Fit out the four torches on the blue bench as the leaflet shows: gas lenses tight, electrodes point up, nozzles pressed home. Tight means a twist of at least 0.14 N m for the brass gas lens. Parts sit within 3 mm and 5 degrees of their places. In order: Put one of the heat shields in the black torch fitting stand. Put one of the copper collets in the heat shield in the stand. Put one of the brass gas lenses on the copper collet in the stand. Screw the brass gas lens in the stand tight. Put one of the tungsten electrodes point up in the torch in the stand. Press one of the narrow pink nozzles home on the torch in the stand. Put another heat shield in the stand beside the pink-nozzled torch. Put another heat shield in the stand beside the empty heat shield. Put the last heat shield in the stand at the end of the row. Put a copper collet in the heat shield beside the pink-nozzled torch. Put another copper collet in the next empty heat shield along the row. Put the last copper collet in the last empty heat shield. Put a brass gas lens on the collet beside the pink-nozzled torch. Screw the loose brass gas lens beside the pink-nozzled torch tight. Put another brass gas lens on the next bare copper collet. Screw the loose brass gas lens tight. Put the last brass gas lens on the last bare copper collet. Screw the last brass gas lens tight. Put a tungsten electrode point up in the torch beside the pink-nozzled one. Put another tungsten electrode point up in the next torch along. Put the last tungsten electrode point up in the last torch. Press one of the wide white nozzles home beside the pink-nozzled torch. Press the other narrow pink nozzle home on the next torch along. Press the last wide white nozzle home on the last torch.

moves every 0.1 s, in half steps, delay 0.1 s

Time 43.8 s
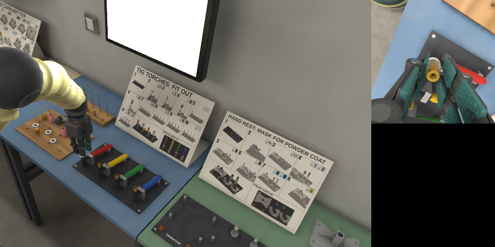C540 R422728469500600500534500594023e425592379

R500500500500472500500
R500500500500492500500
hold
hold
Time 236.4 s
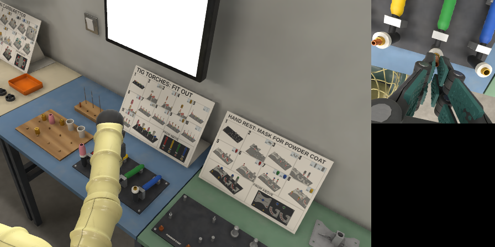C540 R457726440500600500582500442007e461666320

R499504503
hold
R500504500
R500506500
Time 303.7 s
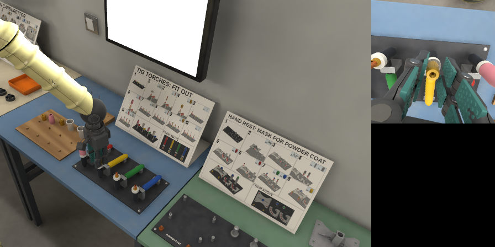C540 R440728456500600501432499573024e366579429

hold
R500500500500490500500
R500500500500466500500
R500500500500446500500
R499500498500440500500
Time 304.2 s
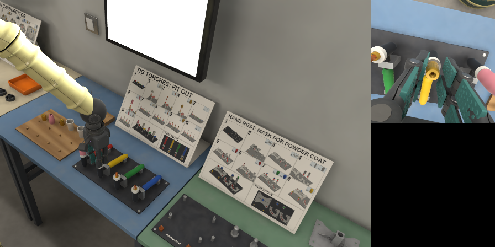C540 R440728456500600501421499561024e368579427

R500498500500440500500
R500498500500440500500
R498500501500440500500
R498500501500438500500
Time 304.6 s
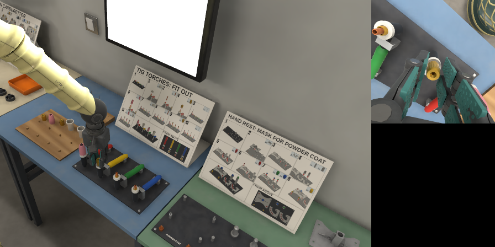C540 R440728456500600501402499519024e375576418

R500500500500440500500
R500500500500440500500
R498500501500440500500
R498498501500440500500
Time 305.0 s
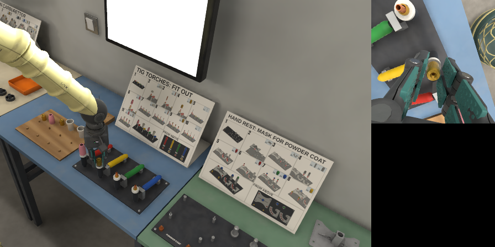C540 R440728456499600501404499472024e383576410

R499498498500440500500
R499500498500440500500
R500500500500440500500
R498500501500440500500
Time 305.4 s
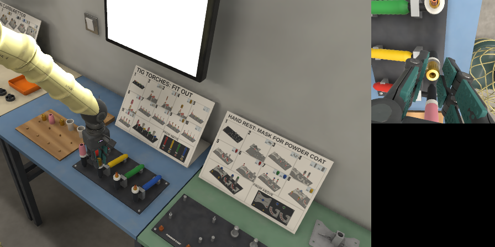C540 R440728456499600500427500432024e390576402

R498500501500440500500
R500500500500440500500
R500500500498440501500
R500500500498440501500
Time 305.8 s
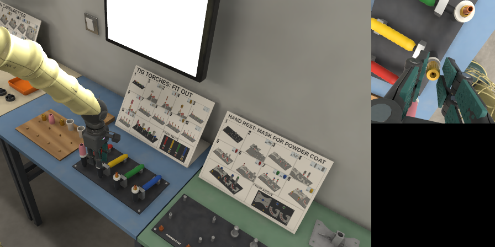C540 R440728456499600500465499406024e397577394

R498500501500440500500
R498498501500440500500
R500498500500440500500
R500500500500442500500
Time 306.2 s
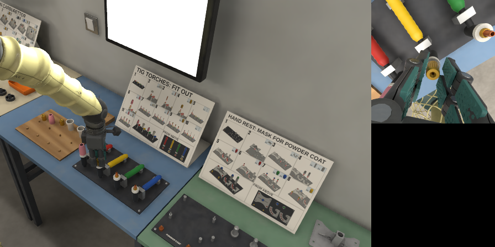C540 R440728456499600499511499401024e405580386

R500500500500442500500
R498500501500440500500
R498500501500440500500
R500500500500450500500
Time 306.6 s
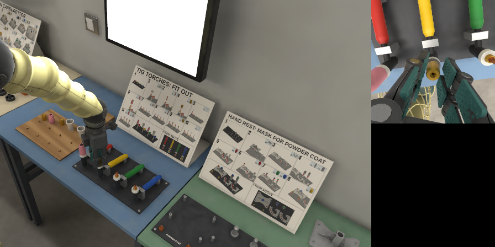C540 R440728456500600499554499416024e412583378

R501500502500472500500
hold
R498498501
hold
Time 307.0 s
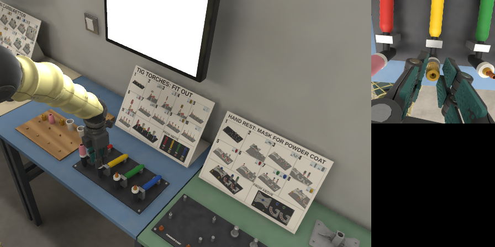C540 R440728456500600499568499427024e417586375

hold
hold
R498500501
hold
hold
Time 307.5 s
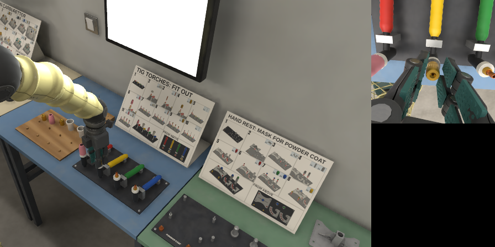C540 R440728456500600499568499427024e417586375

R500500500500500500476
hold
hold
hold
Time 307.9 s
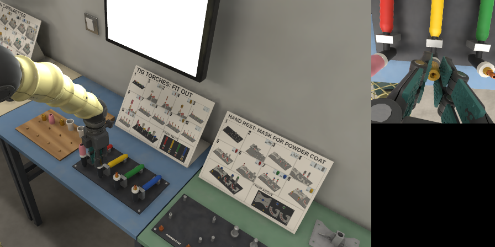C540 R440728456500600499568499427014e417586375

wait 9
R498498501
hold
hold
hold
hold
hold
hold
R498498501500510500500
R498498501500536500500
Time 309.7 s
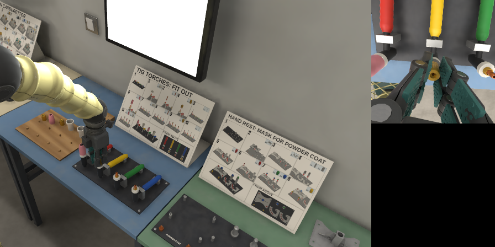C540 R440728456500600499568499426014e417586375

R498498501500558500500
R498498501500564500500
R498498501500566500500
R498498501500568500500
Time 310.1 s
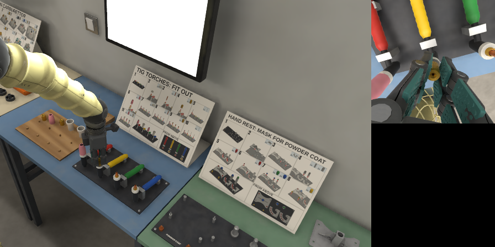C540 R440728456499600499531500405014e409582382

R498498501498568501500
R498498501498568501500
R497498499498570501500
R497498499497570499500
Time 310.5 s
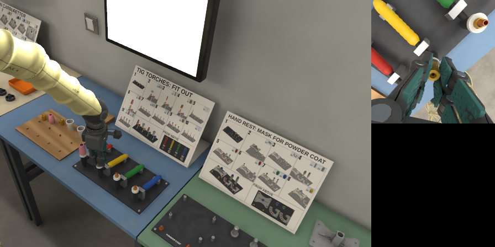C540 R440728456499600500479500402014e399578392

R498498501497570499500
R498498501498570501500
R498498501498570501500
R498500501498570501500
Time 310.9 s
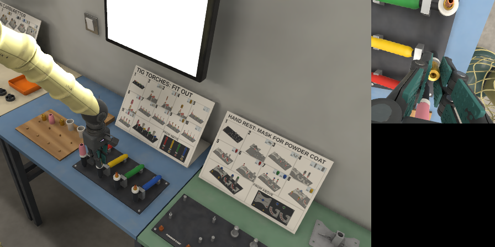C540 R440728456499600501431500427014e389576403

R498500501498570501500
R498500501498570501500
R498500501498568501500
R498500501498568501500
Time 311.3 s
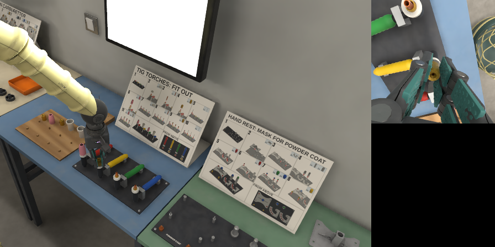C540 R440728456499600501404499473014e379576413

R498500501498566501500
R498500501498566501500
R498500501498566501500
R498500501498566501500
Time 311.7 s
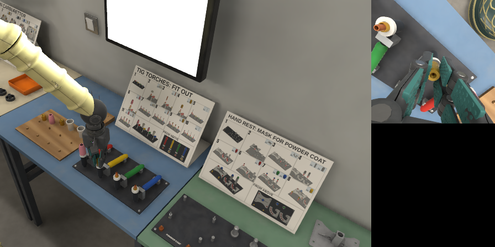C540 R440728456500600502403499524014e370578424

R498498501498566501500
R498500501500500500500 B500500500
hold
hold
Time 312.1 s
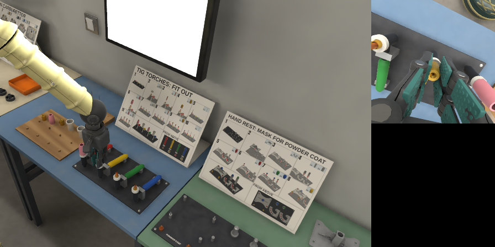C540 R440728456500600502410500543014e364580432

hold
hold
R500500500500500500515
R500500500500500500510
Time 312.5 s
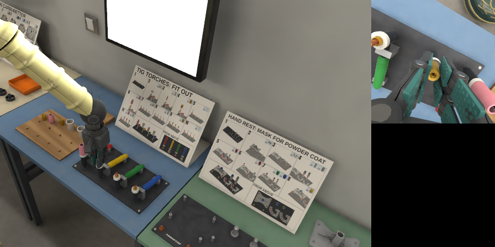C540 R440728456500600502409500542014e365580431

hold
hold
hold
hold
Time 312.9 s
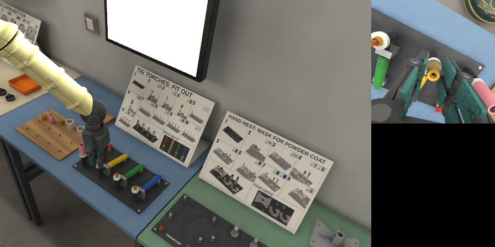C540 R440728456500600502409499542024e365580431

hold
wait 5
Re522490472
Re542484447
Re546484442
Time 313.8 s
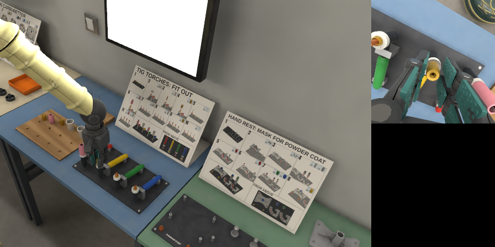C540 R440728456500600501409500542024e367579429

Re545486444
Re545490444
Re546492446
Re546494446
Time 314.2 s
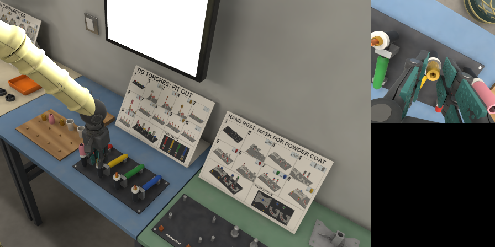C540 R440728456500600501409500542024e377576416

Re544498447
Re544500449
Re544502449
Re546504448
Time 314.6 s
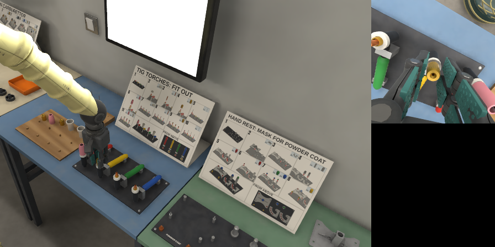C540 R440728456500600501409500542024e386576405

Re535506458
hold
hold
hold
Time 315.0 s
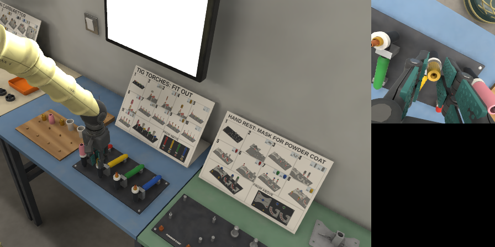C540 R441728456500600502409499542024e393576397

R500500500500488500500
R500500500500466500500
R498500501500450500500
R498500501500446500500
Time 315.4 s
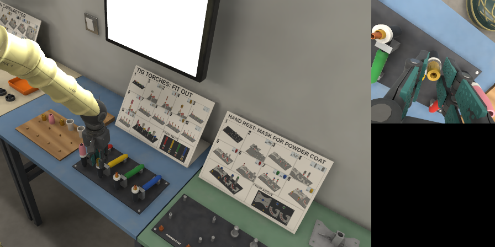C540 R441728456500600502404500526024e395577395

R498500501500446500500
R500500500500446500500
R500498500500444500500
R500498500500446500500
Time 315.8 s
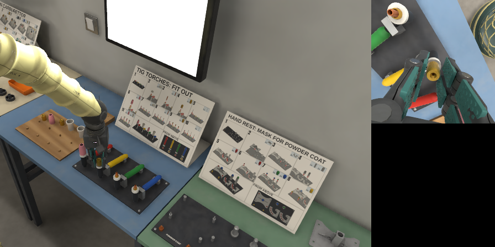C540 R440728456499600501401500484024e402579388

R498500501500446500500
R498500501500446500500
R500500500500446500500
R500500500500446500500
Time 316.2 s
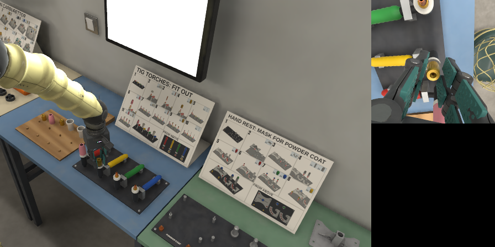C540 R440728456499600501416500445024e409582381

R497500499500446500500
R498500501500446500500
R498498501500446500500
R500500500498446501500
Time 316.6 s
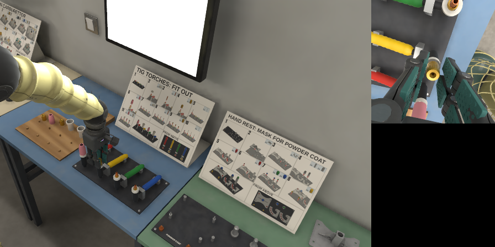C540 R440728456499600501446500416024e416586374

R500500500498446501500
R500500500500446500500
R500500500500448500500
R498500501500446500500
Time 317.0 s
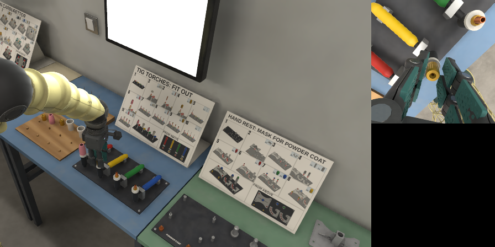C540 R440728456498600499485499401024e423591368

R498500501500446500500
R498500501500446500500
R498500501500446500500
R498500501500446500500
